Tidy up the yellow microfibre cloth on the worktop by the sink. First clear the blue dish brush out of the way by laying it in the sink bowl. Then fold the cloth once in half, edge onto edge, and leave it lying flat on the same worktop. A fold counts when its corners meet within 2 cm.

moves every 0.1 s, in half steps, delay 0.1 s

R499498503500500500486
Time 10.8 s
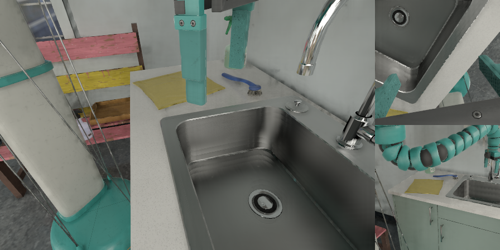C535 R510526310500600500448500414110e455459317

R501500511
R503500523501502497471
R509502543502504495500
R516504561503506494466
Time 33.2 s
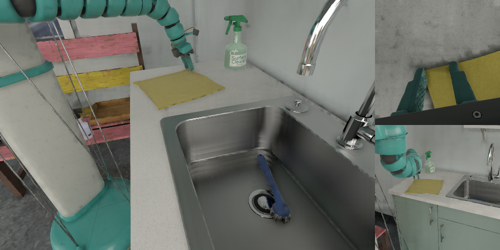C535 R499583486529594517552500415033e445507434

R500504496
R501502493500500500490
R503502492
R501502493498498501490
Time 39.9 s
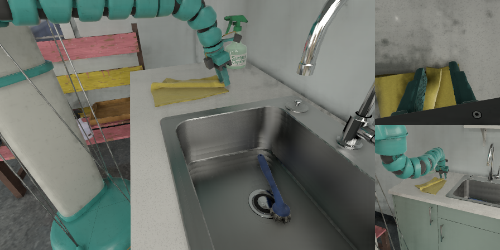C535 R533577430532594512535500406032e464503396

R497476499
R488476504499504503500
R474474511500508504500e492478502
R457474520502514508500e486478503
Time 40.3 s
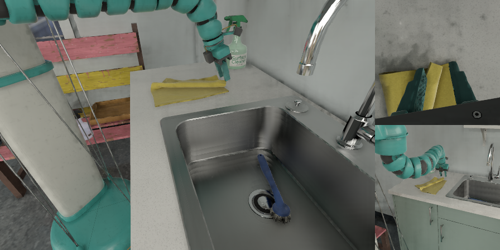C535 R531572430531594511532501405032e463499396

R438476528502520512500
R425482537503524514500
R415488540504528516500
R409494543503532519500
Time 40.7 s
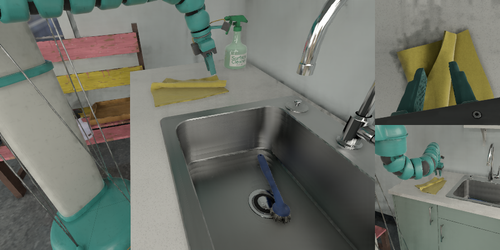C535 R516569437524597509515505401032e457497398

R407500542501532520500
R408506544500532518500
R408510544499532519500
R408514544498532517500
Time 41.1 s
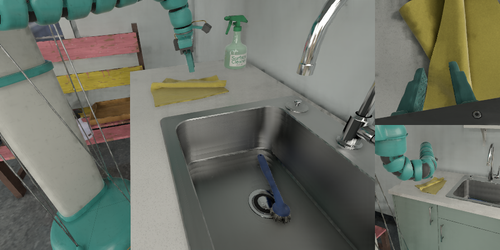C535 R497569446513599505491506401032e449499404

R407518542498534517500
R413518541497530515500
R427514533498526513500e466530538
R444510527498520510500e463538537
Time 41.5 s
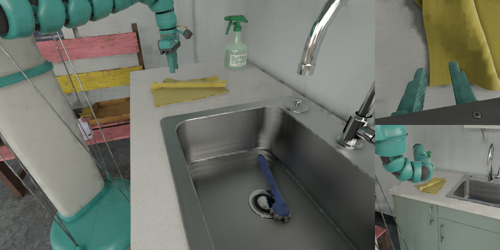C535 R480572454504600501469503405032e441504412

R455510521497514508500e467532533
R471508513497510504500e479522524
R485502506
hold
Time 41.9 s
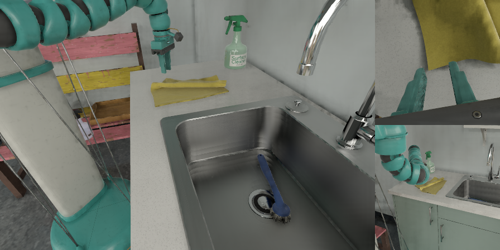C535 R473574457500600500461500408032e436509417

hold
R502504508499494494500e474526525
R501516502496490488500e444552545
R496530497493488483500e425560550
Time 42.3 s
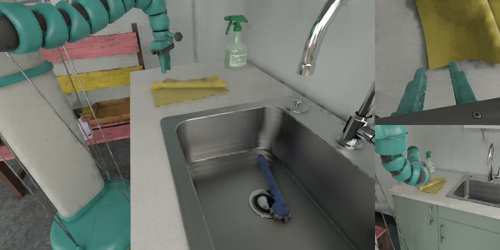C535 R474575458504600499465501406032e431514421

R498538492492486480500e426554543
R499536494493488483500e442544532
R502528495494492488500e462532522
R501518497e479522516
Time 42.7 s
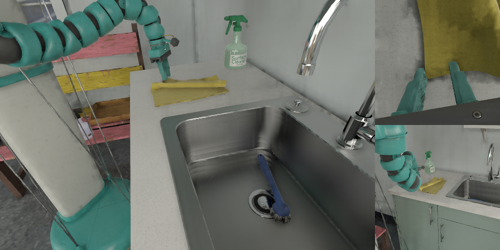C535 R474583457515599496472500404032e419524428

R499512498498498496492e487516509
R498506496e490512507
R496502493500500500490e490510507
R495502491e491512509
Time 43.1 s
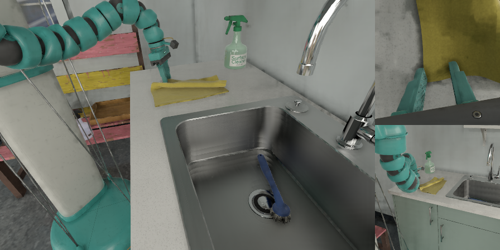C535 R474584456517599496473500404022e417526430

R495502491500500500490e490512507
R498502492499500498490e492510506
R496502493499500498494e492508506
R497502495500500500494e497510506
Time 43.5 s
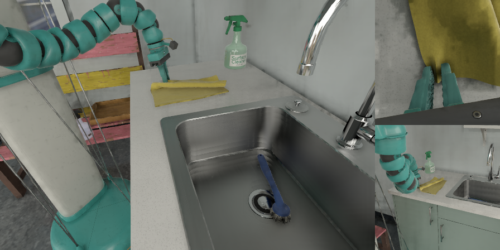C535 R473584454517598495473500404012e415528431

R498502496500500500494e498510505
Re499506503
hold
hold
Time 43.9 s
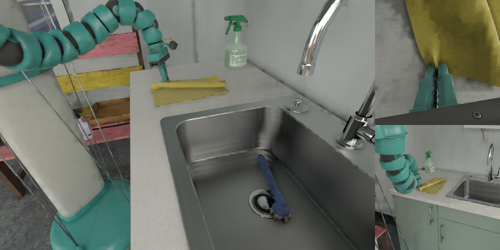C535 R473584454517598496473500404005e414529432

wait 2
R503488496500496500500
R506474495499490498500
R509456491500486496500
R510444486502480495500e494480505
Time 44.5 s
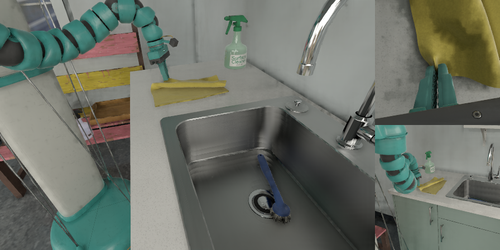C535 R474579453518598497479501402004e414527432

R513438473502476495500e496484505
R514438461501472493500e496482502
R511444452500470491500
R505452441500470491500
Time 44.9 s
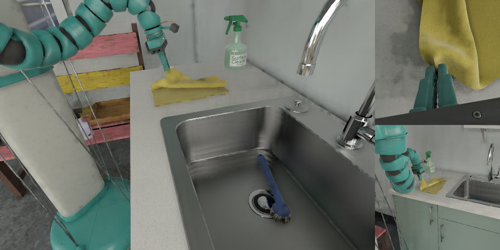C535 R477567445524597503499503400004e412523432

R499462433500470491500
R493472429498470492500
R489486427497470490500
R490498429497472490500e480506483
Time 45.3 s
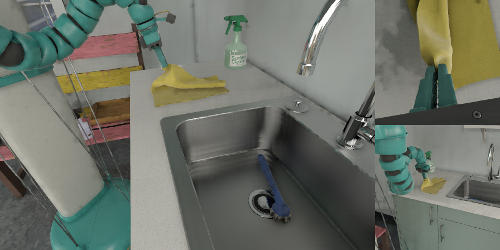C535 R476560430529595509521503402004e408521430

R492506441495478491500e485506483
R494508458496484493500
R496506479496490497500e492498493
R496502493497496499500
